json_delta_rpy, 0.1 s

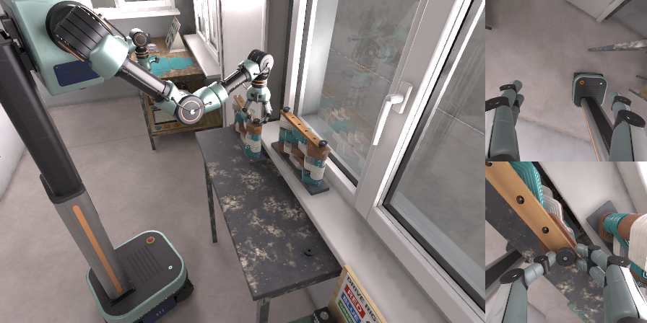R 582 -309 197, -2 1 -100, 55 -83 -2, 26, tips 0 -23 146, 12 21 146, -12 20 146. L 424 327 174, 0 0 -100, 0 -100 0, 126, tips 0 75 145, 12 -74 147, -12 -74 147. Base. Camera -112 -1030 782, 51 59 -62, 76 -65 0

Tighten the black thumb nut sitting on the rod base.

{"right": {"position": {"x": 0.0, "y": 0.2, "z": 1.2}, "rotation": {"roll": 0.0, "pitch": 0.0, "yaw": 0.5}, "grip": 0.23, "thumb": {"thumb_x": 0.0, "thumb_y": -1.7, "thumb_z": 0.0}, "index": {"index_x": 0.0, "index_y": 2.0, "index_z": 0.0}, "middle": {"middle_x": 0.0, "middle_y": 2.8, "middle_z": 0.0}}}
